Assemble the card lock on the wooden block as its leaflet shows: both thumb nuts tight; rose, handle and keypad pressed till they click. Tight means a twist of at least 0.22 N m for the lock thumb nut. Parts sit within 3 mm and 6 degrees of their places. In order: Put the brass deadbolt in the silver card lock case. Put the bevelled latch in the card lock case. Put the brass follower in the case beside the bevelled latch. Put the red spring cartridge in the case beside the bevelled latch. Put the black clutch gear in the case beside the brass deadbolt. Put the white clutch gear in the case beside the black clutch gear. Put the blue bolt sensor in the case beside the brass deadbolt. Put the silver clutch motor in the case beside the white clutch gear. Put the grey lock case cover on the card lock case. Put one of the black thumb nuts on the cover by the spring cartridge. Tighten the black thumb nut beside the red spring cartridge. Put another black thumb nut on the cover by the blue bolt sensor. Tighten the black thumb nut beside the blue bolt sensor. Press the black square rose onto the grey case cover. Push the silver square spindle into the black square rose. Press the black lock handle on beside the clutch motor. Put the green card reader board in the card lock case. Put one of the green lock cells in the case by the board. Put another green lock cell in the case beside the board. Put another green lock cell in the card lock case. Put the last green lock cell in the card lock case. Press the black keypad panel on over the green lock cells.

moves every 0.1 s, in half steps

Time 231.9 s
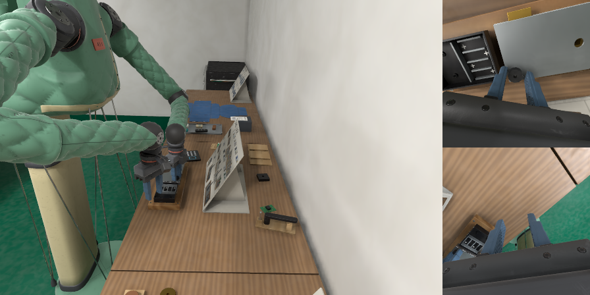C525 R449640457500600500446500416040e391539356 L456671536499600500531501595031e439614661

L498498502500392498500
L498500502502396498500e435550477
L498498502502422498500e480518486
L500498502500452498500e521490498
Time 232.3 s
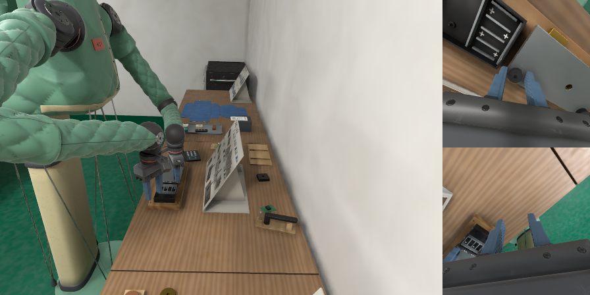C525 R449640457500600500445500416040e391539356 L456671536500600500460500592031e427623659

L502498502500478500500
L500498502500494500500
hold
L496498501500500500469
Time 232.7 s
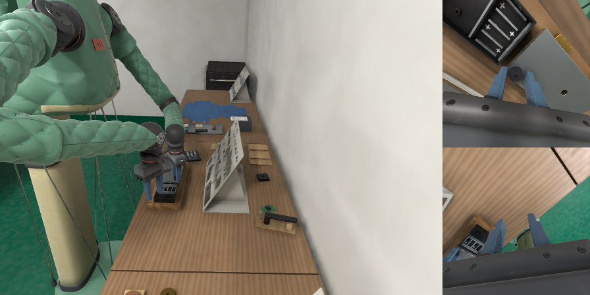C525 R449640458500600500446500416040e391539356 L456671536500600500451500587031e429622659

hold
hold
hold
hold
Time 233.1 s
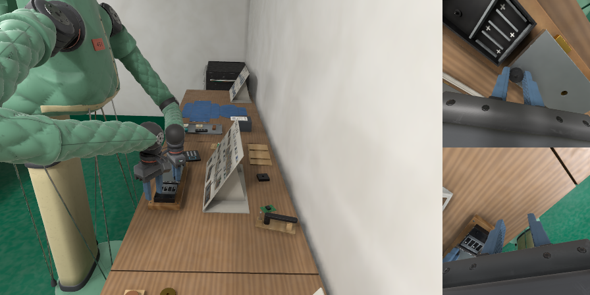C525 R449640457500600500446500416040e391539356 L456671536500600500451500587023e429622659

hold
L499496504500510500500
L499496504500550500500
L499496504500586500500e573450510
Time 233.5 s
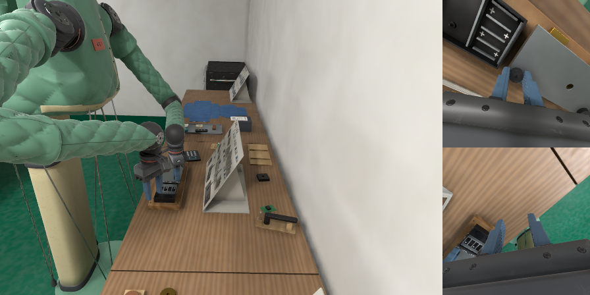C525 R449640458500600500446500416040e391539356 L456671536500600500465500594023e432620660

L497496504500600500500
L497496504498604500500
L497496504498606500500
L497496504498606498500
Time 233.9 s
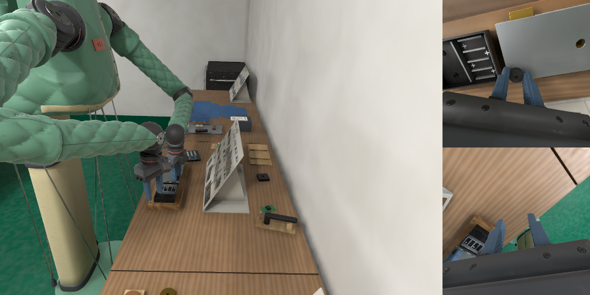C525 R449640457500600500446500416040e391539356 L456671536499600500549501587023e448608662

L497496504500606498500
L497496504500606500500e574434488
L497498504500606500500
L497498504500608500500
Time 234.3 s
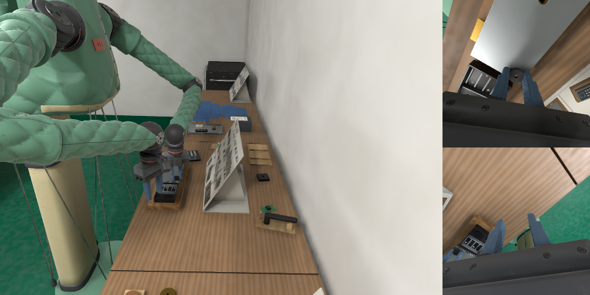C525 R449640458500600500446500416040e391539356 L456671536500600499593501537023e462594660

L499498504500606500500
L499498504500606500500
L497498504500606498500e563430469
L497498504500606498500
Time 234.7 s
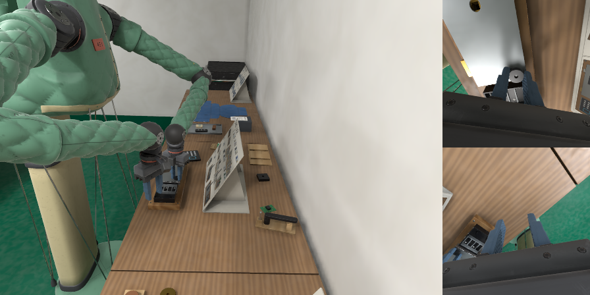C525 R449640458500600500446500416040e391539356 L456671536500600500587500450023e475580655

L497498504500604500500
L499498504500606500500
L499498504500604498500
L499498504500602498500e548428450
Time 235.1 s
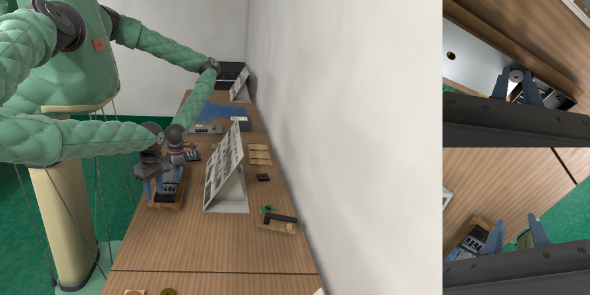C525 R449640457500600500446500416040e391539356 L456671536500600500526500403023e485566648

L499498504500604498500
L497498504500606498500
L497498504500604498500
L497498504500606500500
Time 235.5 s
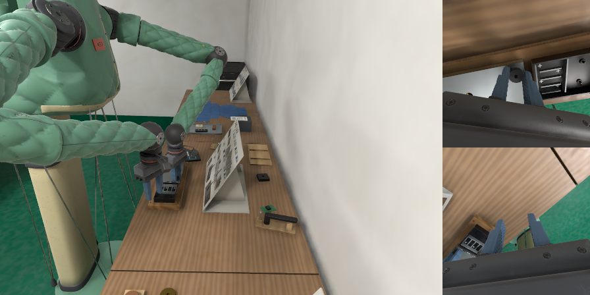C525 R449640457500600500446500416040e391539356 L456671536500600500449499414023e494551637

L497498504500604500500e535422425
L497498504500602498500
L497498504500602498500
L499498504500598498500
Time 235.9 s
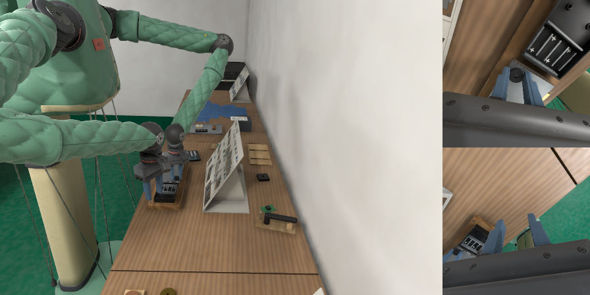C525 R449640457500600500446500416040e391539356 L456671536499600499403499475023e500534621

L499498504500576498500e508472461
L499498504500548498515e501498494
L499496504500524500508
hold
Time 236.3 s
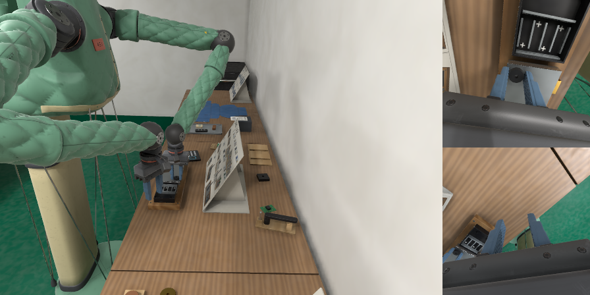C525 R449640458500600500445500416040e391539356 L456671536499600500400499507037e502530616

hold
L498498502500498498500
hold
hold
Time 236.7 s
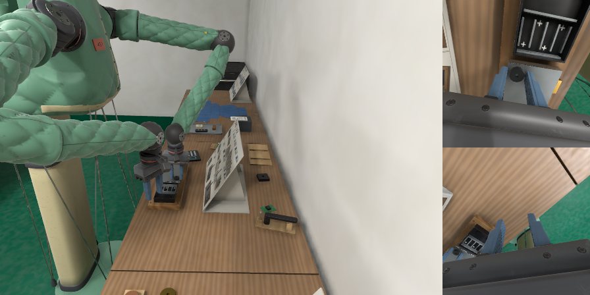C525 R449640457500600500446500416040e391539356 L456671536500600500400500506031e502530616

hold
hold
L498498502
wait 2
L496498501500484500500
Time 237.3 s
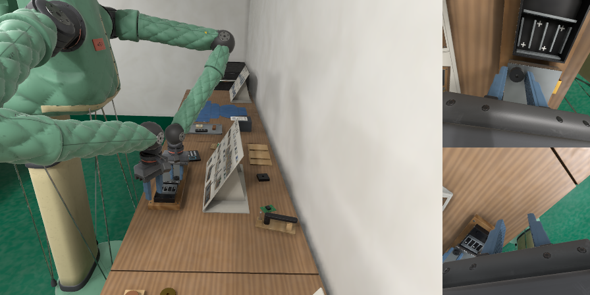C525 R449640458500600500446500416040e391539356 L456671536500600500400500504031e502530616

L496496499500466500500e489548549
L498496502500444500500e479574579
L497498506500426500500
L497498504500416500500
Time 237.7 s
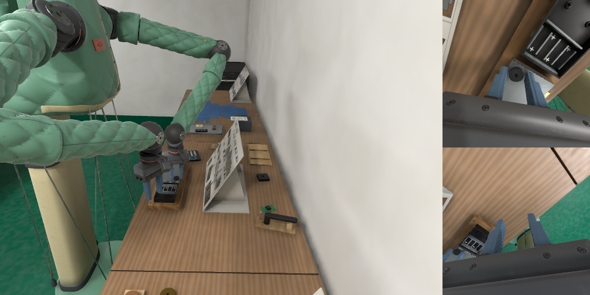C525 R449640458500600500445500416040e391539356 L456671536499600500409499459031e498543630

L498500500500402500500
L498500500500396498500
L498498502500392498500
L498498502498392500500
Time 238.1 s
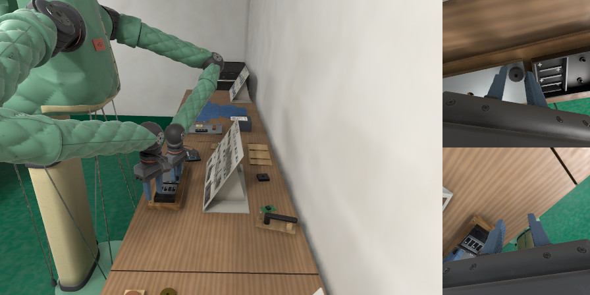C525 R449640457500600500446500416040e391539356 L456671536500600500466500406031e490559643

L498500502498394500500
L498500502500394500500
L500498502500390500500
L500498502500396498500e461552523
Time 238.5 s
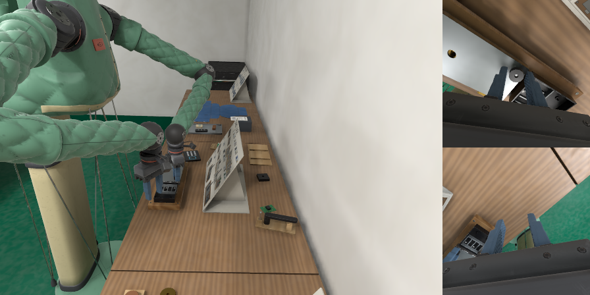C525 R449640458500600500446500416040e391539356 L456671536499600500546500411031e479575653

L498498502500404498500e469542514
L498498500500406500500
L498500502500400500500
L498498502500396498500
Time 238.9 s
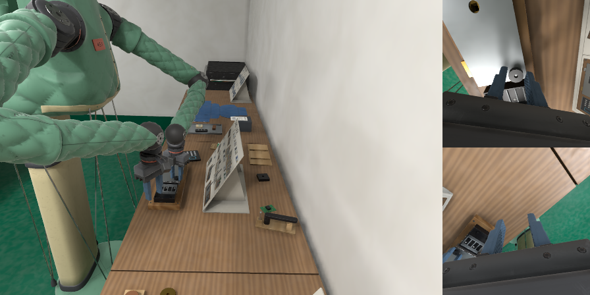C525 R449640457500600500446500416040e391539356 L456671536499600500594501466031e470586658

L496498501500392498500e444562514
L498498502500392500500
L500498502500392500500
L498500502500392498500
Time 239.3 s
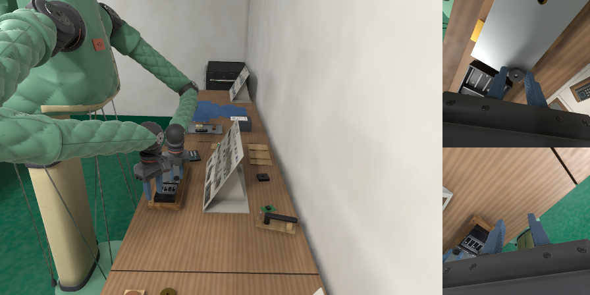C525 R449640458500600500446500416040e391539356 L456671536499600500593501536031e456600661

L498500502500392498500
L498498502500390498500
L498498502500394500500
L498498500500392500500
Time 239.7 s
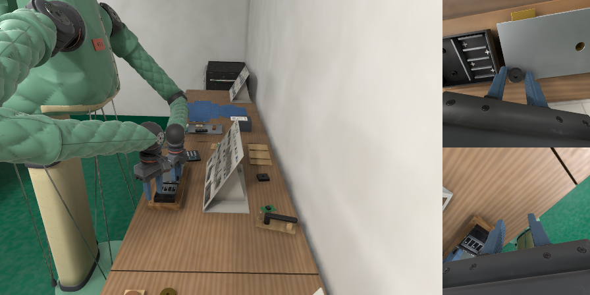C525 R449640457500600500446500416040e391539356 L456671536499600500527501596031e440614661

L498498500500394498500e432554481
L498498502500400498500e443544481
L498498502500424500500e470524486
L498500502500450500500e498504491
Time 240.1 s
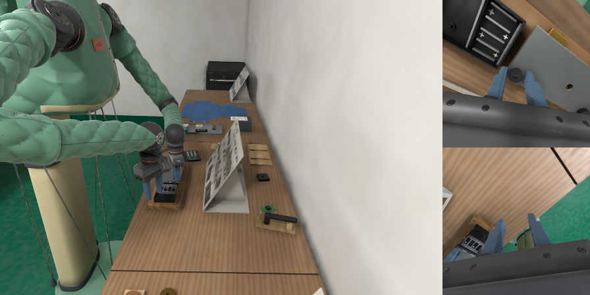C525 R449640457500600500446500416040e391539356 L456671536499600499462500593031e427623659

L500498502500478498500
L500498502
L498498502500500500500
L498498502500500500469
hold
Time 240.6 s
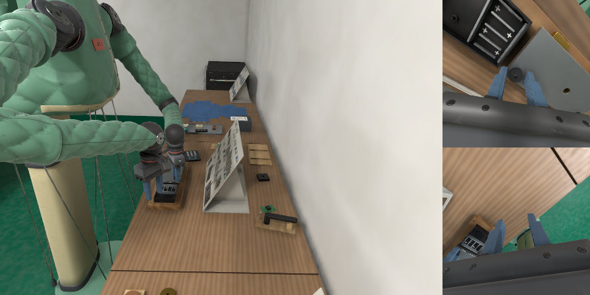C525 R449640458500600500446500416040e391539356 L456671536500600500457500590031e428623659

hold
hold
hold
hold
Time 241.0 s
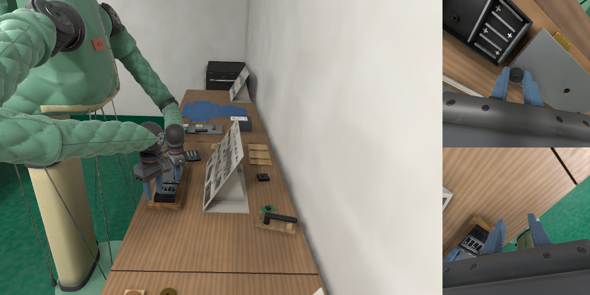C525 R449640457500600500446500416040e391539356 L456671536500600500457500590023e428623659

L498498502500510500500
L498498502500550500500
L498498502500588500500
L498498502500604500500e586440508
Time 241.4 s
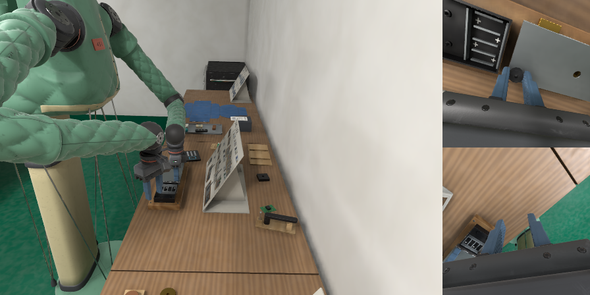C525 R449640458500600500446500416040e391539356 L456671536500600500500500600023e435617660

L498498502500604500500
L498498502500606500500
L498498502500610500500
L498498502498606500500
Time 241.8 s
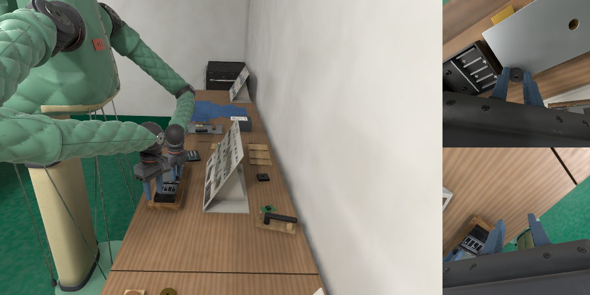C525 R449640457500600500446500416040e391539356 L456671536499600500573500569023e452604661

L498498502498608500500
L498498502498606500500
L498498502498606500500e569432481
L498498502500606500500
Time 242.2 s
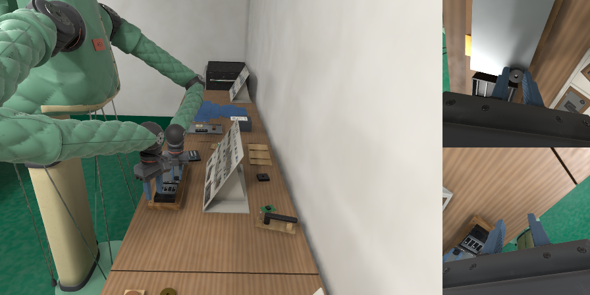C525 R449640458500600500446500416040e391539356 L456671536499600500600501496023e466591659

L498498502500604498500
L498498502498608498500
L498498502498606500500
L498498502500608500500
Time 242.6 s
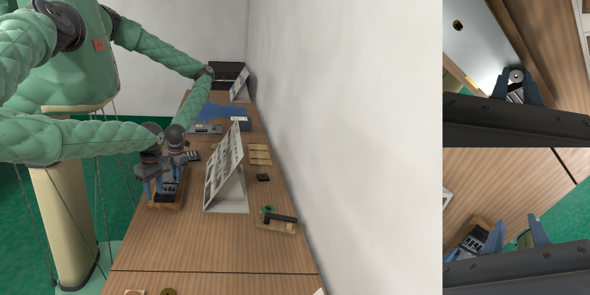C525 R449640457500600500446500416040e391539356 L456671536499600500565500424023e478576654

L498498502500604498500e553430457
L498498502500604498500
L498498502500606500500
L498498502500604500500
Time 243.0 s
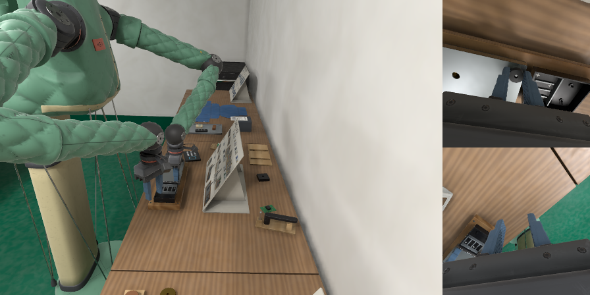C525 R449640457500600500446500416040e391539356 L456671536500600500501500400023e489561644

L498498502498606500500e544422441
L498498502498606500500
L498498502500604498500
L498498502500606498500
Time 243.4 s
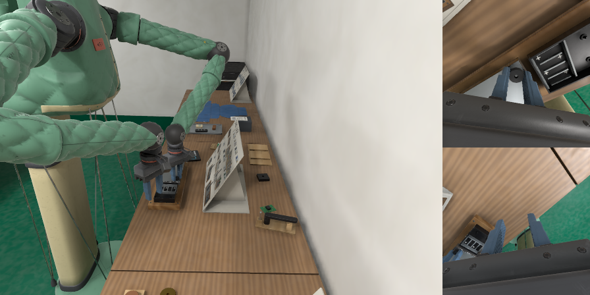C525 R449640457500600500446500416040e391539356 L456671536500600500423499437023e497545631

L498498502500600500500
L498498502500578500500e510474469
L498496502500550498500e495516513
L497496504498528500500
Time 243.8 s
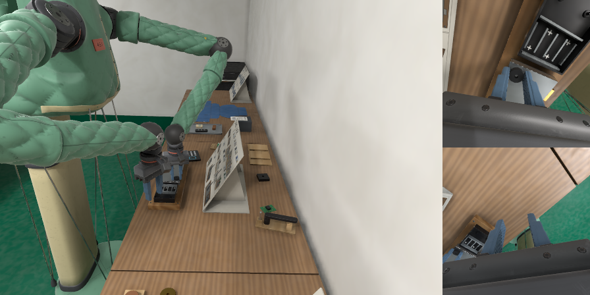C525 R449640457500600500446500416040e391539356 L456671536500600500402500482024e499539625

hold
L498498502500502500500
hold
L498498502500500500515
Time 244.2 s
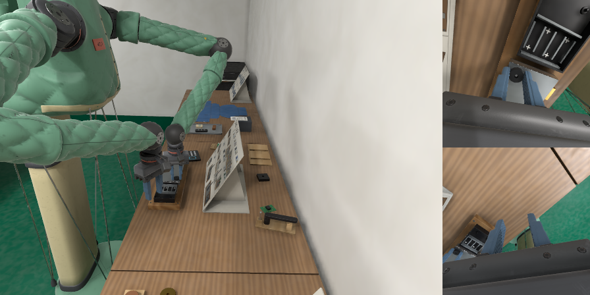C525 R449640458500600500446500416040e391539356 L456671536499600500401499484024e499539626

L498498502500500500507
hold
hold
L498492502
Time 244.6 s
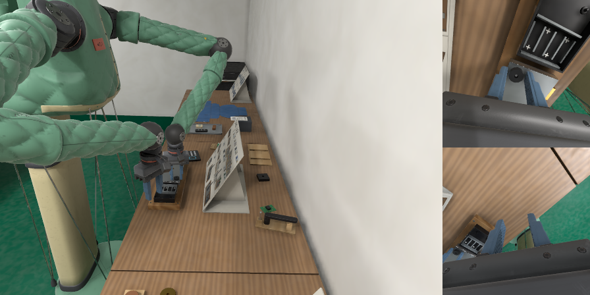C525 R449640458500600500446500416040e391539356 L456671536499600500401499484031e499539626

L498476502
L502458502500498500500
L513438509500490500500
L528420516500482498500
